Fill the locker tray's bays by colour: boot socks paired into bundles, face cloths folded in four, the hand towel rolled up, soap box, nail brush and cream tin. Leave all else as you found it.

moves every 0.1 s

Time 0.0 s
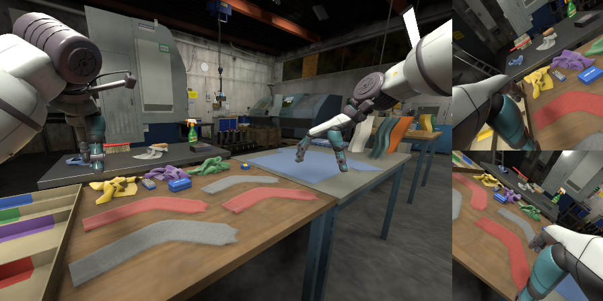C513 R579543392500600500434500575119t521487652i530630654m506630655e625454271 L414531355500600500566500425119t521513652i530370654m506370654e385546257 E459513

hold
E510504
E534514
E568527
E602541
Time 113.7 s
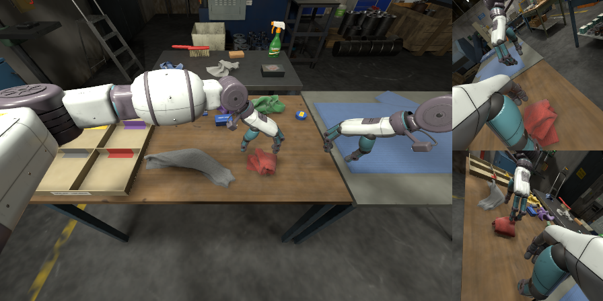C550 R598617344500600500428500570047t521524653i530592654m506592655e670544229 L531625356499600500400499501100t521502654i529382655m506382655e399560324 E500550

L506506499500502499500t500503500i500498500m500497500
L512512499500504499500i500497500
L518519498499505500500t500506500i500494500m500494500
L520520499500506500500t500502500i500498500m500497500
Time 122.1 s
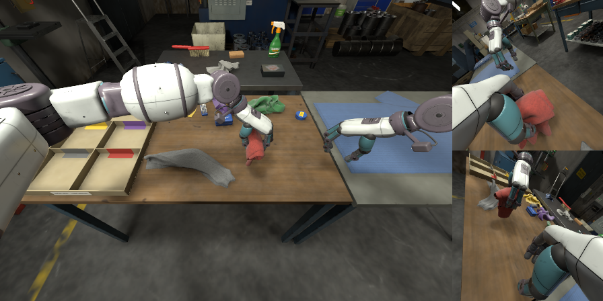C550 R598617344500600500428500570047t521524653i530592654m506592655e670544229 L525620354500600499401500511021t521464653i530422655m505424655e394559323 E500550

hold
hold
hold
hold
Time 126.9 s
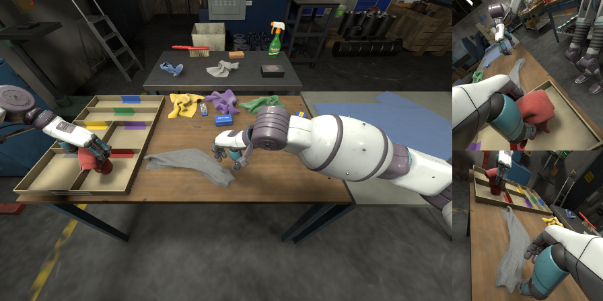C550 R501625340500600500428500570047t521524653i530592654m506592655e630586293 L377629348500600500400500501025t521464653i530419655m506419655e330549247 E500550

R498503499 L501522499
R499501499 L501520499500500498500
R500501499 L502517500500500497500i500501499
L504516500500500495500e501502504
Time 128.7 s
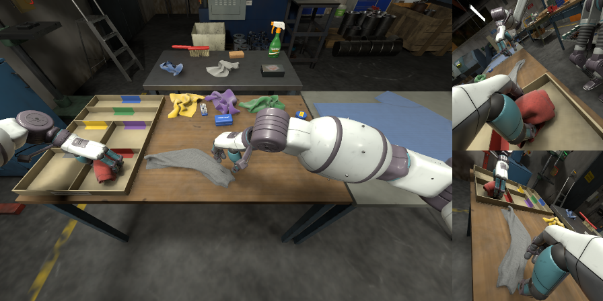C550 R500626339500600500428500570047t521524653i530592654m506592655e630586292 L382645347514599501401514501028t521465653i530418654m506417654e332554250 E500550

L500502500t500510500i499491500m500493500
Lt500511500i500493500
Lt501509500i501497500
Lt501507500
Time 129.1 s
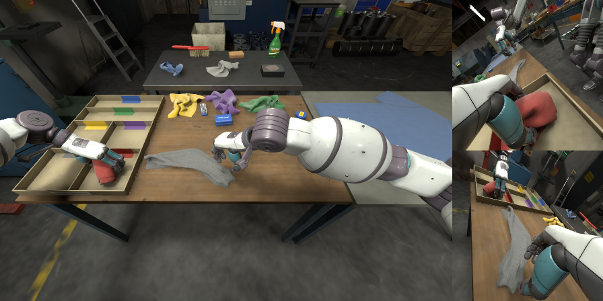C550 R500626339500600500428500570047t521524653i530592654m506592655e630586292 L382645347514599501401514501043t521474653i530410655m506411654e331554250 E500550

Lt501507500i500499500m500498500
Lt501511500i500496500m500495500
Lt501512500i500494500m500494500
Lt501511501
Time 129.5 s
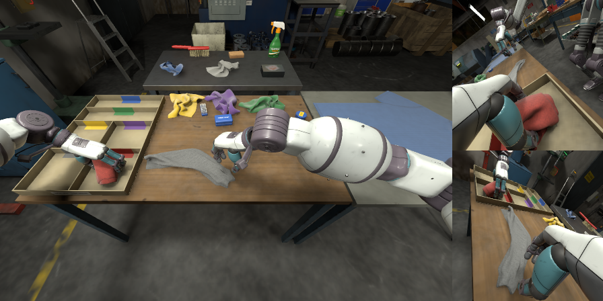C550 R500626339500600500428500570047t521524653i530592654m506592655e630586292 L382644347514599501401514501056t521482652i530405655m506406654e331554250 E500550

Li500498500
Lt501509501i500496500m500496500
Lt501511500i500493500m500493500
Lt501511500
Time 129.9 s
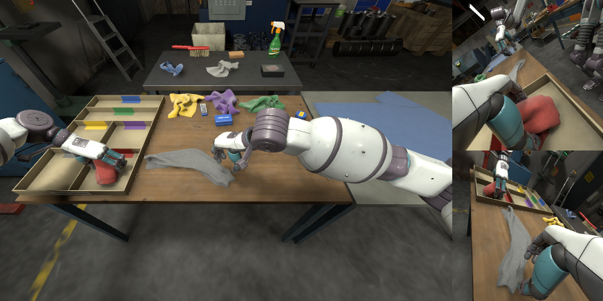C550 R500626339500600500428500570047t521524653i530592654m506592655e630586292 L382644347513599501401513501068t521488653i530399655m506400654e331554250 E500550

hold
hold
L499504499499500499500t501506500i500498500m500497500
Lt501509500i500494500m500494500
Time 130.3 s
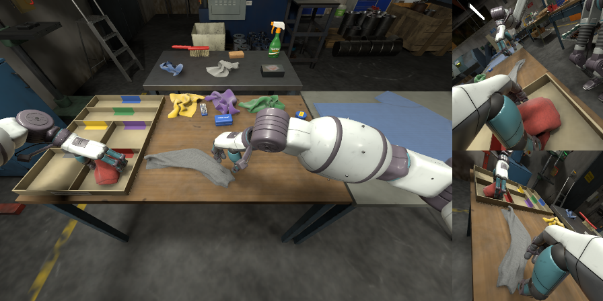C550 R500626339500600500428500570047t521524653i530592654m506592655e630586292 L382644347513599500401513501076t521493653i530396655m506396654e331553250 E500550

Lt501510500i500494500m500493500
hold
Li500498500
Lt501508499i500495500m500496500
L498504500t501508499i500495500m500495500
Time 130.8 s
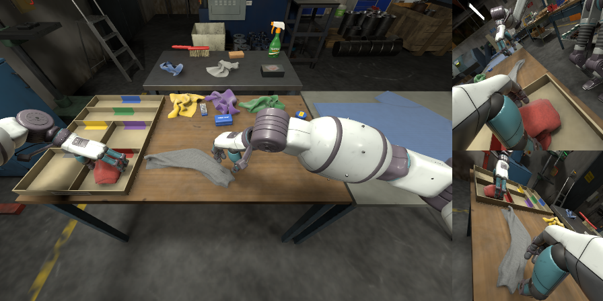C550 R500626339500600500428500570047t521524653i530592654m506592655e630586292 L382644347513599500401513501089t521499653i530390655m506390654e331553250 E500550

hold
L499503500
L500498500t502502500
L500491500
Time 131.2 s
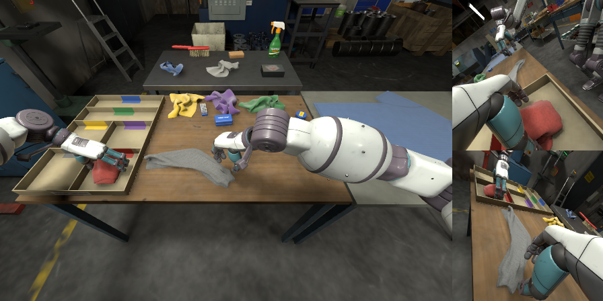C550 R500626339500600500428500570047t521524653i530592654m506592655e630586292 L382644347513599500401513501097t522504653i530386655m506386654e331553250 E500550

L501481499t501499500
L501474498t499496501
L501470499t499495501
L501470501t499496500
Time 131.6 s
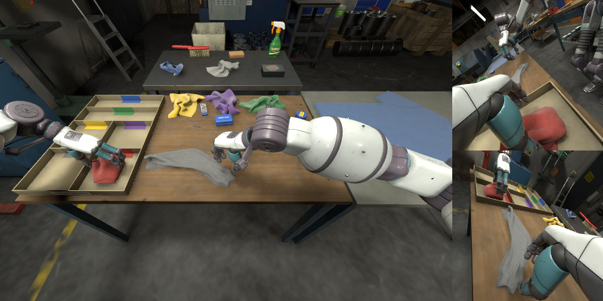C550 R500625339500600500428500570047t521524653i530592654m506592655e630586292 L382634347514599500401514501095t522501653i530386655m506386654e330551247 E500550

L501470502500497501500t499497500
L500472503499493503500
L499474506499489504500
L498476510498486505500
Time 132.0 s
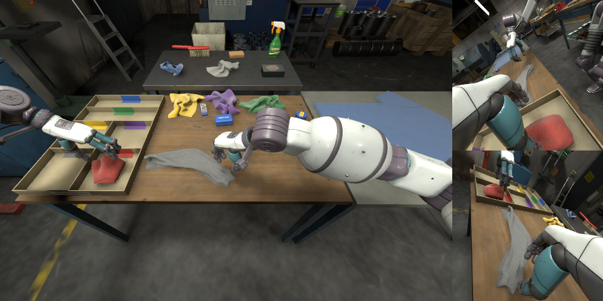C550 R500626339500600500428500570047t521524653i530592654m506592655e630586292 L382623348510599500401510492092t521498653i530386655m506386654e329548244 E500550

L496475514499484506500
L495477517499484506500
L495481516499486505500
L497486512499490504500
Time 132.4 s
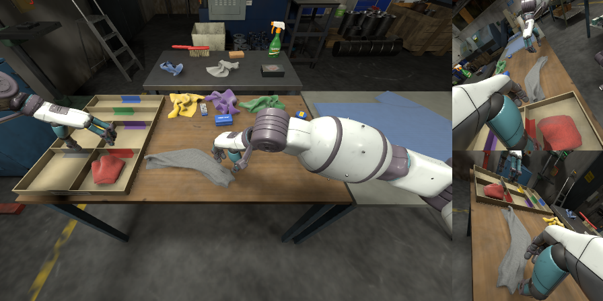C550 R500626339500600500428500570047t521524653i530592654m506592655e630586292 L380614354502600500404502471092t521498653i530386655m506386654e329545243 E500550

L499492507
L500497502500498501500
hold
hold
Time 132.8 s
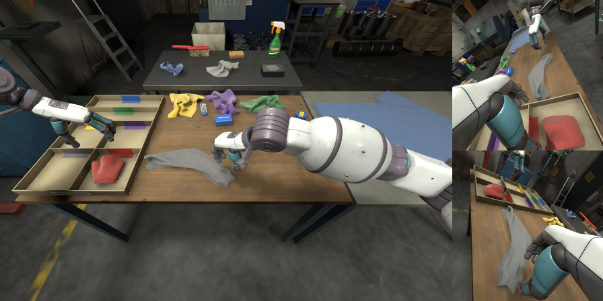C550 R500626339500600500428500570047t521524653i530592654m506592655e630586292 L380612356500600499406500466092t521498653i530386655m506386654e329545243 E500550

hold
R498503500
R495508501500499500500
R492513500500497500500
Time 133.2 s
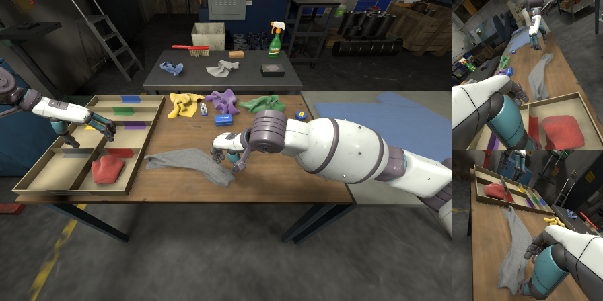C550 R499627339500600500428500569047t521524653i530592654m506592655e629587293 L380612356500600499406500466092t521498653i530386655m506386654e329545243 E500550

R491517500500497500500
R492519500500497500500
R494519501500497500500e496505501
R497518501500497500500 Le500496500
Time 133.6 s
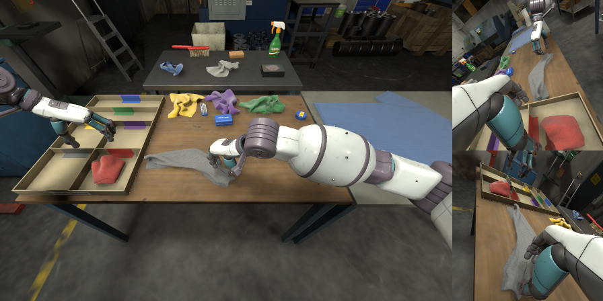C550 R496635340500600500425500566047t521524653i530592654m506592655e627590293 L380612355500600499406500466092t521498653i530386655m506386654e329545243 E500550

R500519500
R501520499
R501521499 L500501500
R500516500
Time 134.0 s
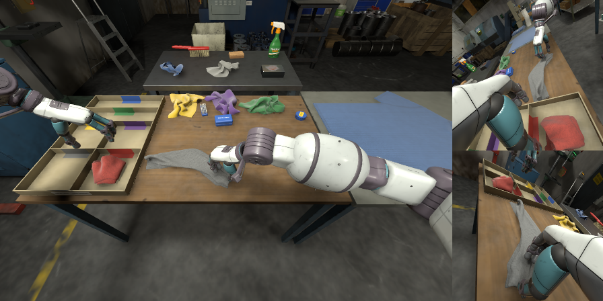C550 R496643340500600500424500565047t521524653i530592654m506592655e627593291 L380612356500600499406500466092t521498653i530386655m506386654e329545244 E500550

R500511500
hold
hold
R500500500
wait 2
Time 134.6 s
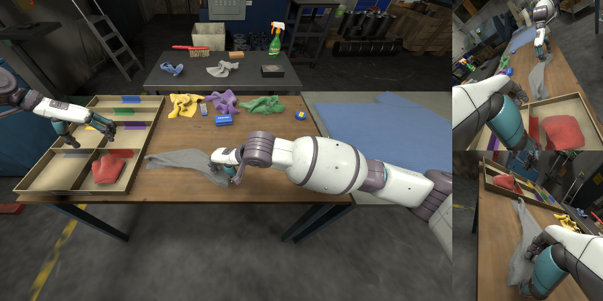C550 R496646340500600500424500565047t521524653i530592654m506592655e627595290 L380612356500600499406500466092t521498653i530386655m506386654e329544244 E500550

hold
R500502500
R500503500
R500504500
R500503500
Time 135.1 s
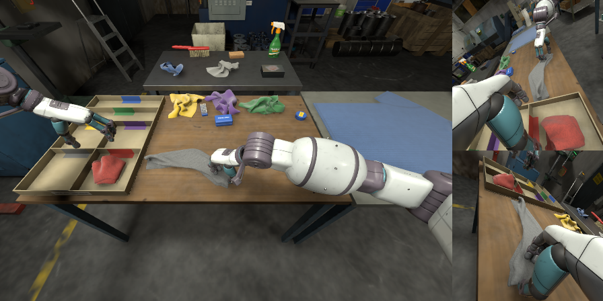C550 R496647340500600500424500565047t521524653i530592654m506592655e627595290 L380612356500600499406500466092t521498653i530386655m506386654e329544244 E500550

R500504500
R500504500
R500504500i500501500
hold
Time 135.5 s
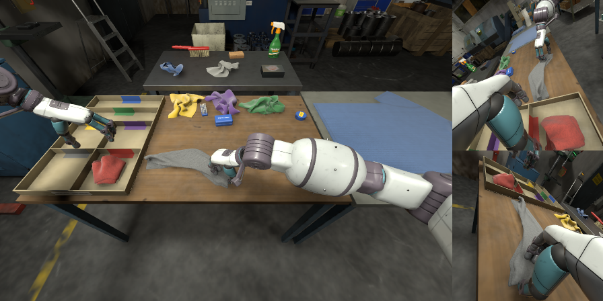C550 R496647340499600500424499565047t521524653i530591654m506592654e627596290 L380612356500600499406500466092t521498653i530386655m506386654e329545244 E500550

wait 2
Rt501507500i500496500m500498500
Rt501514498i500492499m500496499
Rt501519496i500488498m500494499
Rt501521495i500485497m500492498
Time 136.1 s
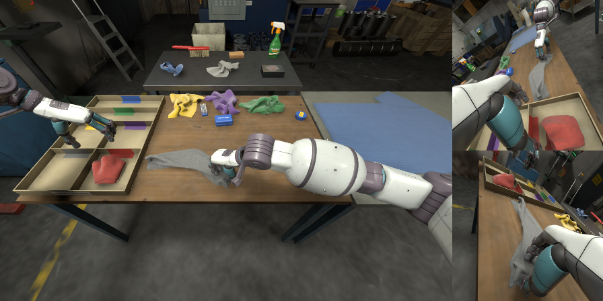C550 R496647340499600500424499565029t522537651i530584653m506588653e627596289 L380612356500600499406500466092t521498653i530386655m506386654e329545244 E500550

R501503500t501513497i500490498m500493499
R501503500t500503500i500496500m500496500
Rt499495502i500501501m500498501
R501503499t499493503
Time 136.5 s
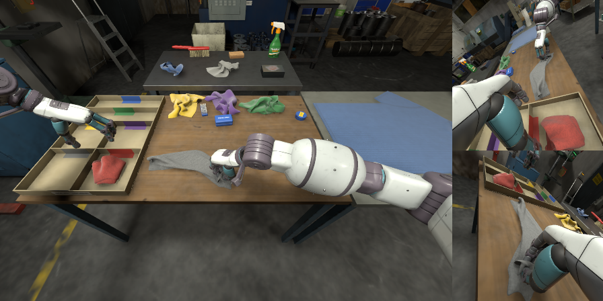C550 R496648340499600500424499565011t523547649i530576652m506581652e627596289 L380612356500600499406500466092t521498653i530386655m506386654e329545244 E500550

Rt499493502i500503501
Rm500500501
Rt500494502i500505502m500502502
Rt500492502i500507502m500503502
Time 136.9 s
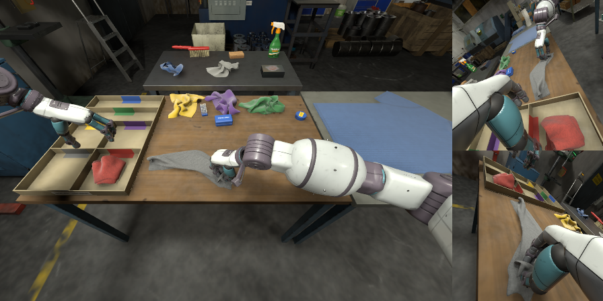C550 R496648340499600500424499565019t522540652i530577653m506581653e627596289 L380612356500600499406500466092t521498653i530386655m506386654e329545244 E500550

Rt500492501i500507502m500504501
Rt500494501i500507502m500504501
Rt500495501i500507502m500504501
Rt500501500i500504501m500502501
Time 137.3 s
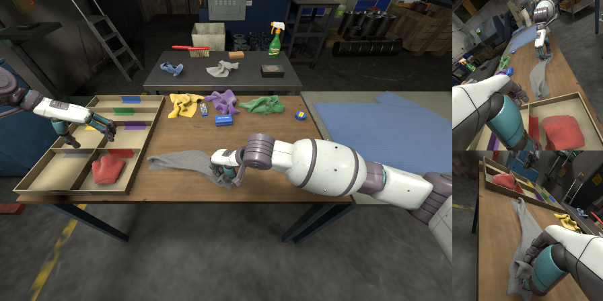C550 R496647340499600500424499565029t522532653i530580654m506583654e627596289 L380612356500600499406500466092t521498653i530386655m506386654e329545244 E500550

R500504501t500506499i500501500m500500501
R500503501t500510498i500498499m500498500
Rt501510498i500497500
Rt501514496i500493498m500496499
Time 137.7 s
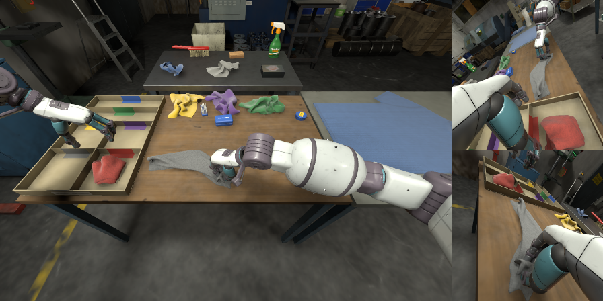C550 R496647340499600500424499565016t522543651i530578653m506581653e627596289 L380612356500600499406500466092t521498653i530386655m506386654e329545244 E500550

Rt502518494i500488497m500494498
R501503499t502518494i500488496m500493498
Ri500490498m500495499
R500503499t501512496i499490497m500496499
Rt501511496m500497500
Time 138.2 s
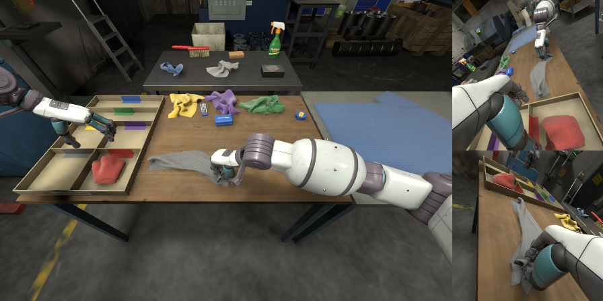C550 R496648340499600500424499565001t523552649i529572653m506573651e627596289 L380612356500600499406500466092t521498653i530386655m506386654e329544244 E500550

Rt501509497i500491497
R501504500t500505499i500493499m500499501
Rt501509497i500491498m500498500
Rt501510497i500490497m500497499
R501504500t502516494i500487495m500495498
R501503499t502517493i500486495
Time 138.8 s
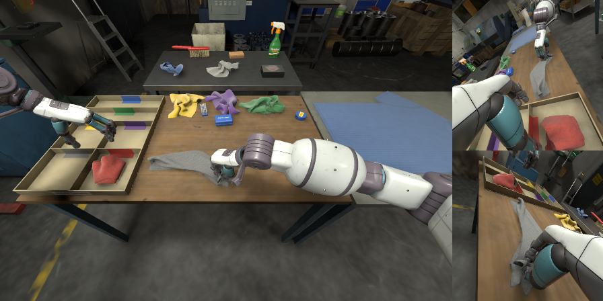C550 R496648340499600500424499565000t523552650i530572653m506571652e627596289 L380612356500600499406500466092t521498653i530386655m506386654e329545244 E500550

Rt501517493
R500504499i499485495m501496499
Rt501518493
hold
R501503500i499484494m500495498
Rt502519492
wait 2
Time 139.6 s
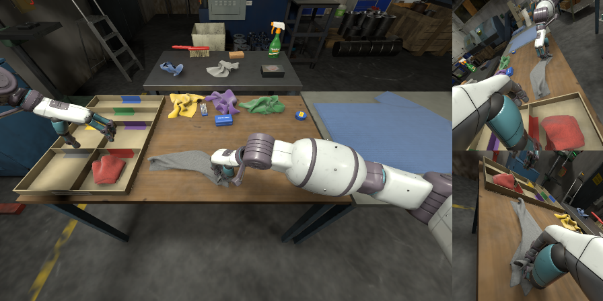C550 R496647340499600500424499565000t523551650i529572654m506569652e627596289 L380612356500600499406500466092t521498653i530386655m506386654e329544244 E500550

R500498500
R499495500
R497491501
R496487502
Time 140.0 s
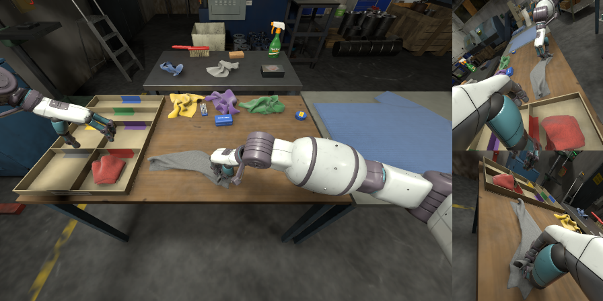C550 R496646340500600500424500565000t523551650i529572654m506569652e626595290 L380612356500600499406500466092t521498653i530386655m506386654e329544244 E500550

R495483503500500499500
R495483503499500498500
R493483505496500496500
R491483507495500493500
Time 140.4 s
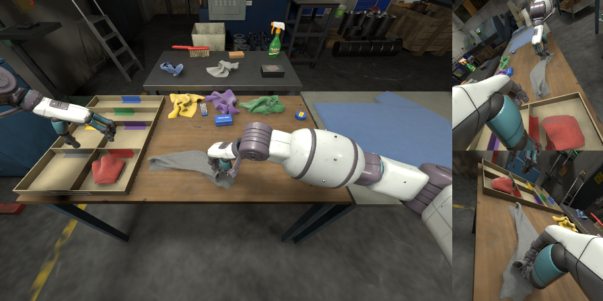C550 R494639341502600498424503565000t523551650i529572654m506569652e623593295 L380612356500600499406500466092t521498653i530386655m506386654e329544244 E500550

R489483510494500492500t502520492
R488485511494500492500
R487490512494500493500
R487494512494500493500i500483494e473488525
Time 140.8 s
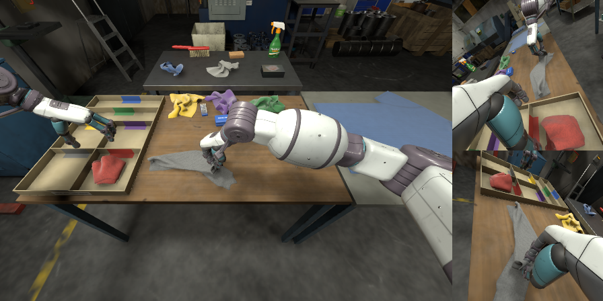C550 R490633345512599490425516564000t523552651i529572654m506569652e613588305 L380612356500600499406500466092t521498653i530386655m506386654e329544244 E500550

R486497512494500493500
R486497514495500493500m500495499
R484499513495500493500i499483493
R484500513495500493500t502521491
